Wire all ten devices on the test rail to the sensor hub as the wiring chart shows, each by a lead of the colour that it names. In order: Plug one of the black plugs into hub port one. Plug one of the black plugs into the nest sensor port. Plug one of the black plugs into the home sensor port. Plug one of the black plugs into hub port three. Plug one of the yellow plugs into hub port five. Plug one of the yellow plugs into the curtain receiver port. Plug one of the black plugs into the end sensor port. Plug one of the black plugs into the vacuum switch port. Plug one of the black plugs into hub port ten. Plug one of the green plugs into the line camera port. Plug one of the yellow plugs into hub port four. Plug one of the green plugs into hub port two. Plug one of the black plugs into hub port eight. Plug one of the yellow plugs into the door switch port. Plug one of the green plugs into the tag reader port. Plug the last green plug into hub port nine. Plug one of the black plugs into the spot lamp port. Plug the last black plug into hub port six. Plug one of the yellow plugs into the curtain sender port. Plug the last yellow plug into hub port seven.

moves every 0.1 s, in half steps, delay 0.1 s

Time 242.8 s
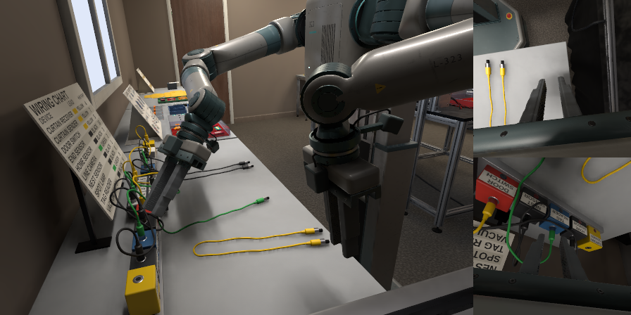C521 R451578388456578455569498428061e469509501 L541580349516599505526500403024e608488324

R590468577532506459500e489450501
R591480578533506457500
R594492578533506457500
R594500578533506457500
R596508579532506459500
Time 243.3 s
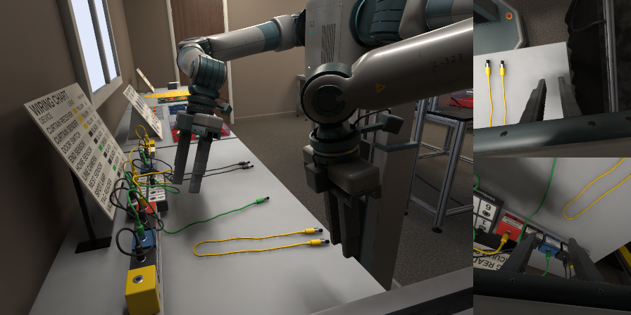C521 R469574403479595477565495424065e466502503 L541581349516599505526500403024e608487324

R594512578532506459500e502508497
R594518578532508459500
R592522577533508457500
R592528577531508456500
R591534575531506456500
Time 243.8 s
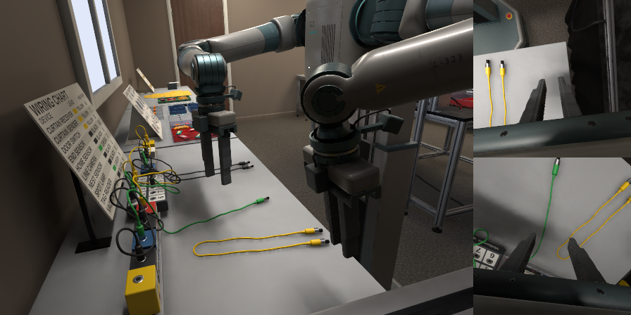C521 R487578419507600499559495420065e467506503 L541581349516599505526500403024e608488324

R589538574532506459500
R588542573532506459500
R585548570532506459500
R580556567532508459500e522566497
R572562558532506459500
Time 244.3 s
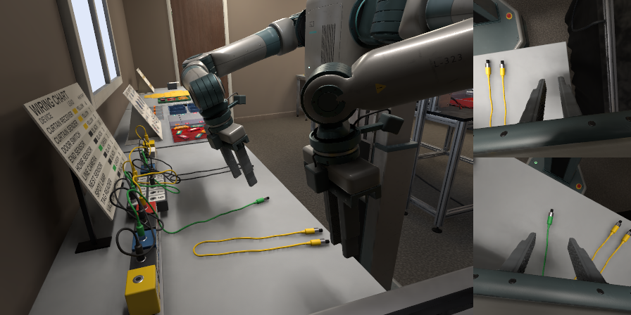C521 R504588433535591520554497416065e470518504 L541580349516599505526500403024e608488324

R559564548531506460500
R543558533523506467500
R526546522518504476500
R513528513
R506512505505502494500
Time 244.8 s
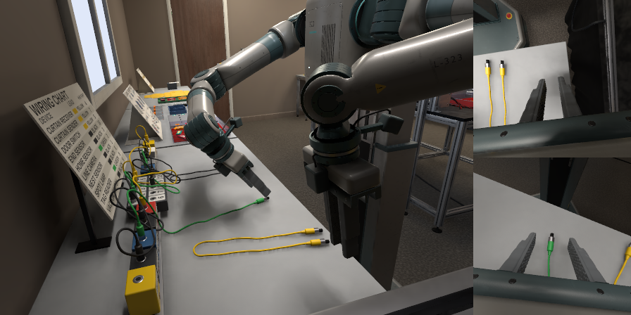C521 R513599440555577532551500414065e476530502 L541581349516599505526500403024e608488324

hold
R500500503
hold
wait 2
R502516501499500502460
R502532501
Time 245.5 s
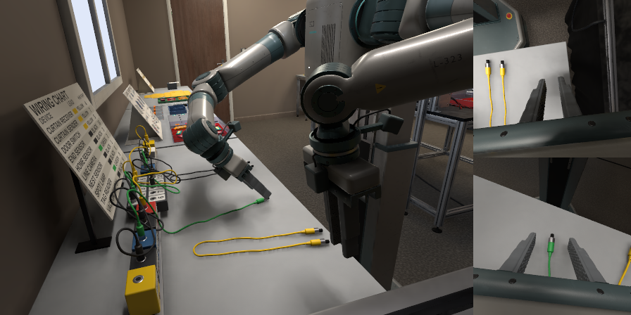C521 R513600440556576532550500413065e476530502 L541581349516599505526500403024e608488324

R503540502
R503536502
R502526501
R500516503
hold
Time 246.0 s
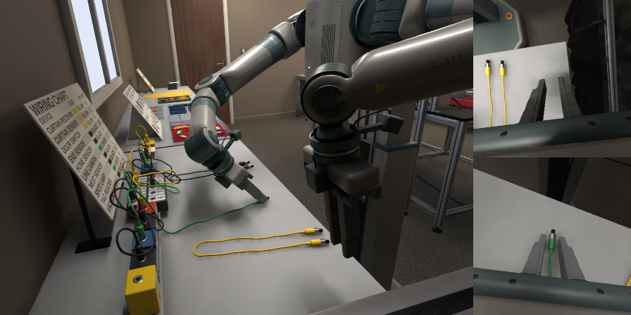C521 R513607440556577532550500413025e478534501 L541581349516599505526500403024e608488324

hold
hold
R502498501500500500476
hold
hold
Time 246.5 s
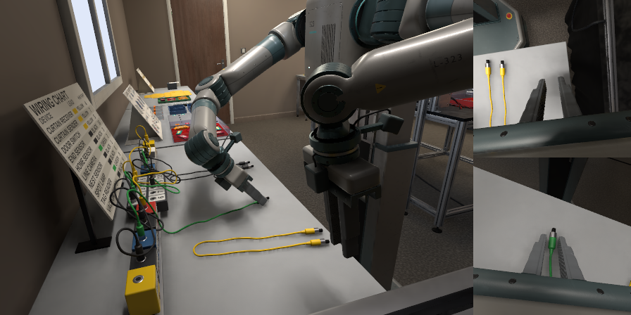C521 R512607440555577532550500413014e479534501 L541581349516599505526500403024e608488324

hold
hold
hold
R499466504497500508500
R495432506492502517500
R484396508488504529500e445424538
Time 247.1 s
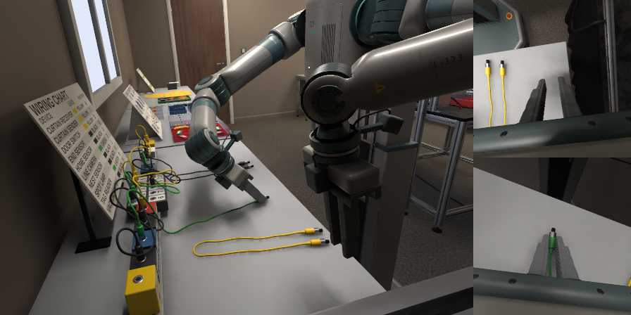C521 R512603440553579531550501413013e476532503 L541581349516599505526500403024e608488324

R472378514485506536500e439402543
R455370516484506541500
R441372520481506544500
R426380527483506545500
R414390530483506545500
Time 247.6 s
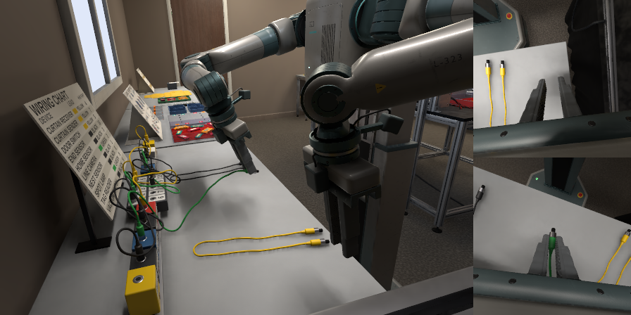C521 R502578443528594518546504411013e464510513 L541581349516599505526500403024e608488324

R402402533483506545500
R392414535482506547500
R383428536482506547500
R375442537482508547500
R371458536482508547500
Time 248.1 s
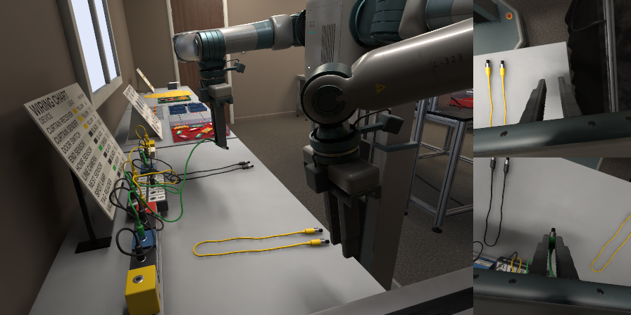C521 R480562449496600504540505408013e458493528 L541581349516599505526500403024e608488324

R365474537482508547500e490462575
R366492536482506547500
R365508534480506548500
R370530531480506548500
R374550529482506549500
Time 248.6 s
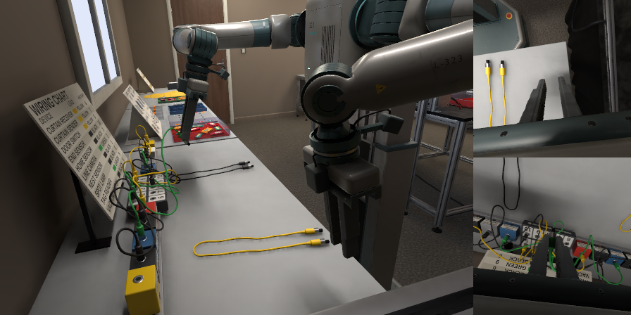C521 R452561455464593492533505406013e456490543 L541581349516599505526500403024e608488324

R384572522482506549500
R399590516480506548500e510580530
R417598509480506548500e514594518
R438598505482506547500e518600506
R459586501484504541500e518594499
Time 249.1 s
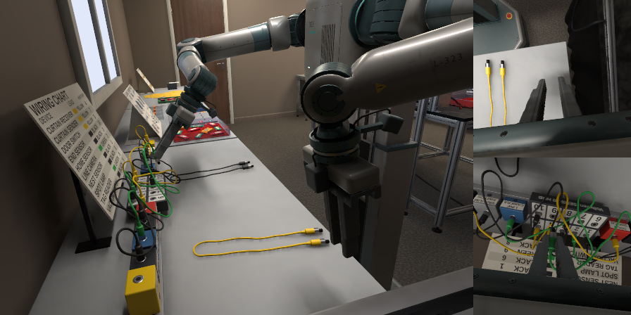C521 R431578458436575483527502404013e458505550 L541581349516599505526500403024e608488324

R477566500487502530500e516572492
R490540500e512548494
Re506524495
hold
R502502501499500502500
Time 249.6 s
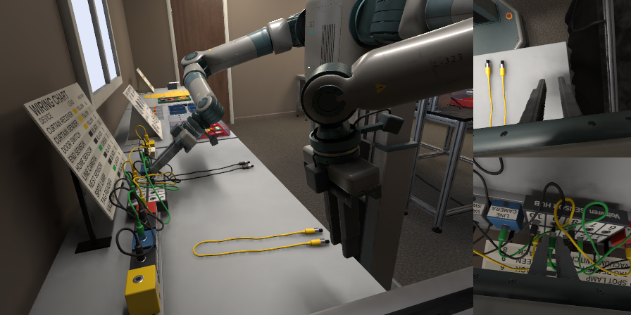C521 R427587458426564480526500404013e460515550 L541580349516599505526500403024e608488324

hold
hold
hold
R502502504
R502508504
R502512504
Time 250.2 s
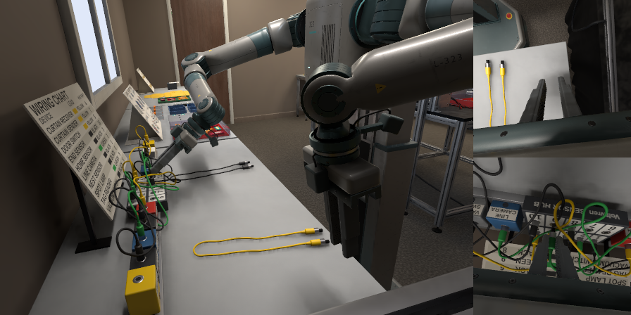C521 R427587458426564480526500404013e460516550 L541581349516599505526500403024e608488324

R502516504
R502518504
R502522504
hold
R501518508502502497500
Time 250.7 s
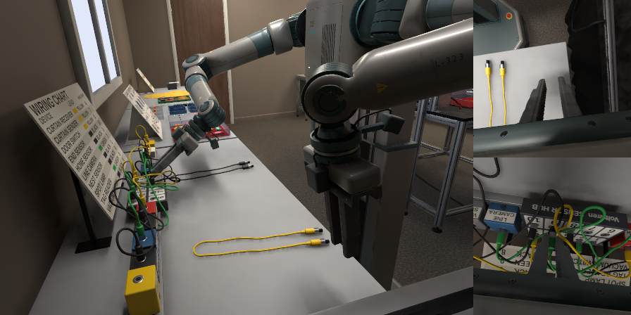C521 R428589457425563479527500404013e461518549 L541581349516599505526500403024e608488324

hold
hold
R501500508e496488495
R501486508
R501484508
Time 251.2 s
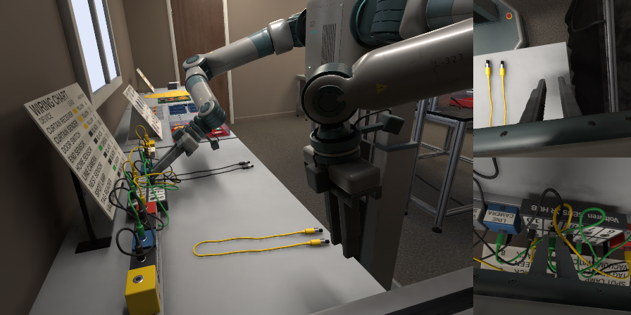C521 R428589457426564480526500404013e461517549 L541581349516599505526500403024e608487324

hold
hold
R502492501
hold
hold
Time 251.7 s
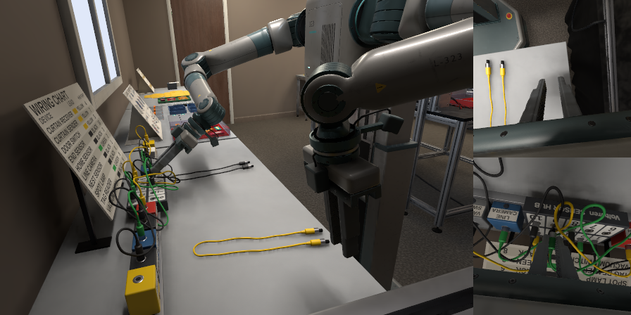C521 R428587458426564480526500403013e460515549 L541580349516599505526500403024e608487324

hold
R501496493
R502494484
R502494484
hold
R501498498
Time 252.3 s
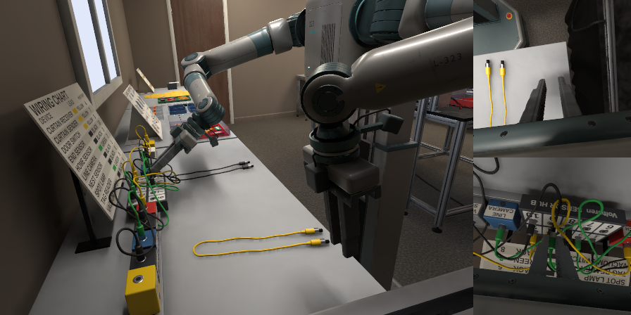C521 R428586455426564480526500403013e460516547 L541581349516599505526500403024e608487324

hold
hold
R509498505
R515498504
R515506504
R509514505
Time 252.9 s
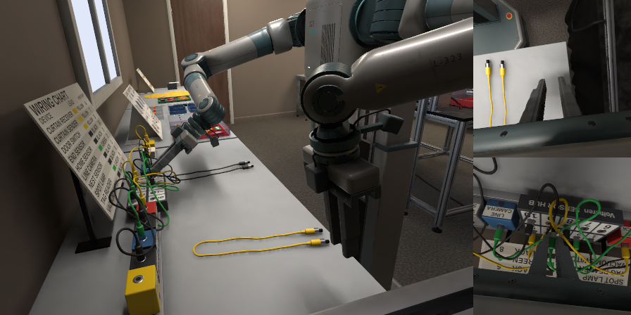C521 R429587455426564480526500403013e460516547 L541581349516599505526500403024e608487324

R502516507
R495510509e499498502
R491502515e498494506
R487498517
R491498515
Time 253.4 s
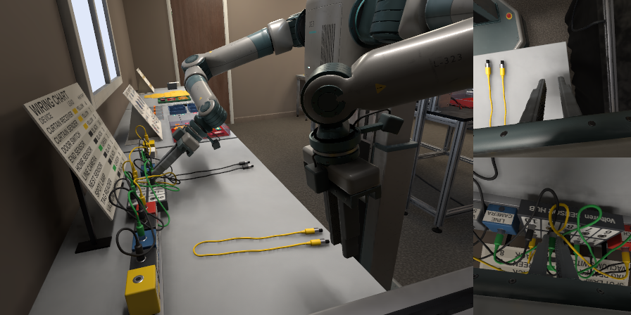C521 R428589457426564480526500403013e460517549 L541581349516599505526500403024e608488324

hold
hold
R503498500
hold
hold
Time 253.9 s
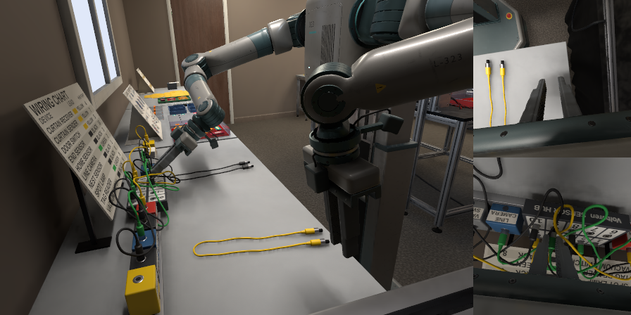C521 R427589458426564480526500403013e460516549 L541581349516599505526500403024e608488324

R502500501
R500504503
R500510503
R500514503
R500514503
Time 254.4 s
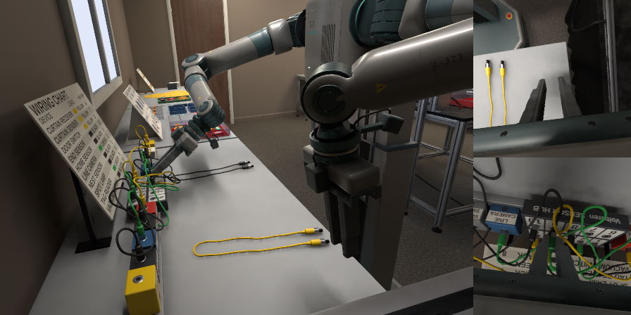C521 R427590458426564480526500403013e461517549 L541580349516599505526500403024e608488324

hold
hold
hold
R500512503
R500518503
R500522503
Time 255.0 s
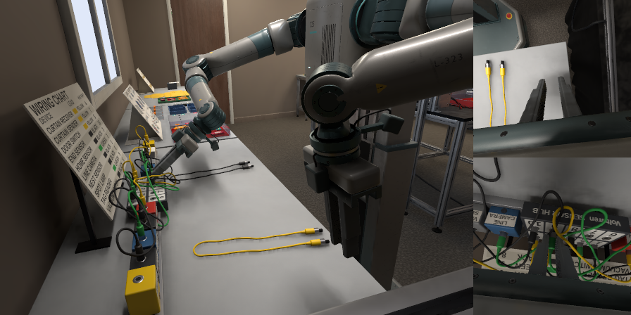C521 R427590458425563480526500403013e461518549 L541580349516599505526500403024e608488324

R500526503
hold
R500516503
R500506503
R500498503e497490498
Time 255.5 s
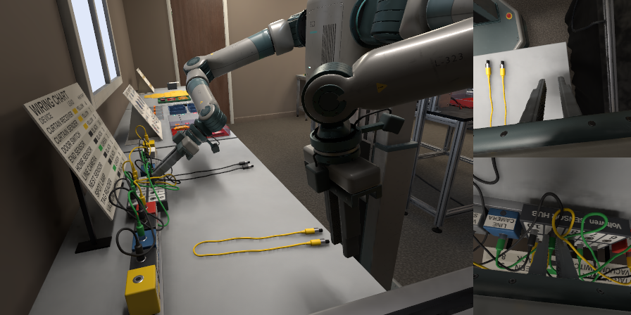C521 R428592458425563480526500403013e461520549 L541580349516599505526500403024e608488324

R500496503e495486496
R500494503
hold
hold
R500496503500500500510
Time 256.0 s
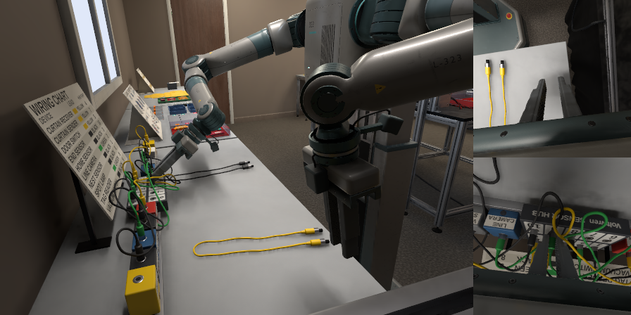C521 R427592458426564480526500403013e461518549 L541581349517599505526500403024e608488324

R500496503500500500508
hold
hold
R506496502
R521478506502500491500
R537456511505500481500
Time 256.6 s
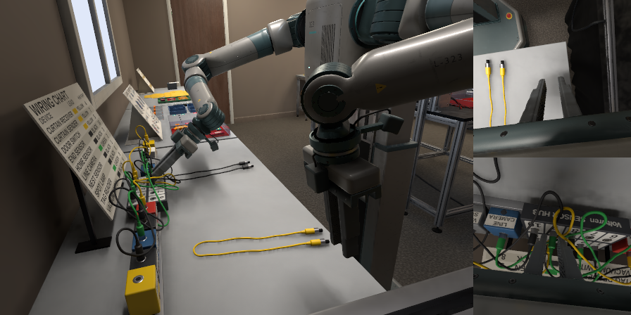C521 R428591458426565480526500403021e461517549 L541581349516599505526500403024e608488324

R554434519509500469500
R569424525511500460540e483422515
R580426534513500454540e484420523
R589434541512500451537e489426524
R598450550514498450500e494442531
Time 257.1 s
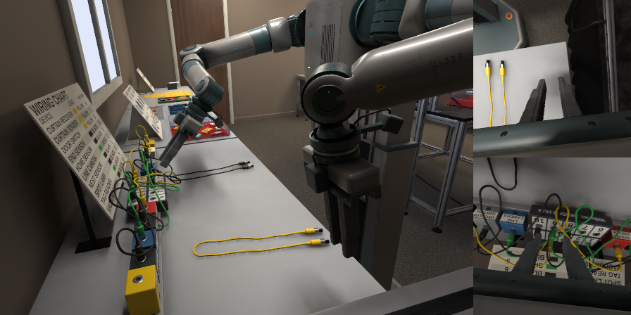C521 R440578462444581485526500404064e458503554 L541581349516599505526500403024e608488324

R602464558514498450500e499460534
R603478562514500450500e501472538
R604490565514500450500e503482535
R604500565514500450500
R603508567515500451500
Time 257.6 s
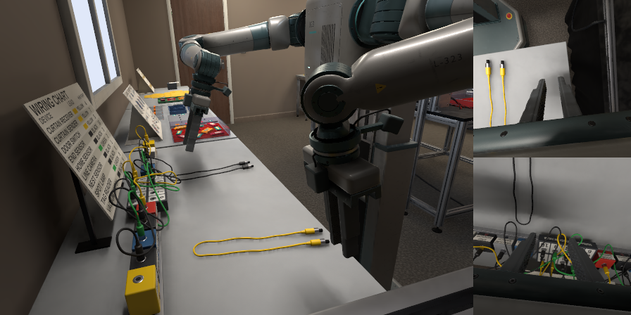C521 R460573474475596493527501404064e458497561 L541581349516599505526500403024e608488324

R601518568514500450500
R599524569514500450500
R597532567514500450500
R595536566514498450500
R594542565514498450500
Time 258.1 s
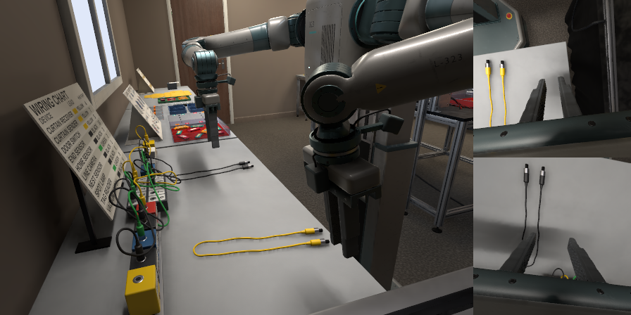C521 R480577488509600503528501404064e460502570 L541580349516599505526500403024e608488324

R591548565512498451500e517544531
R588556563514500453500e518550526
R582562561514500453500
R571568552512500451500
R557570544512500451500
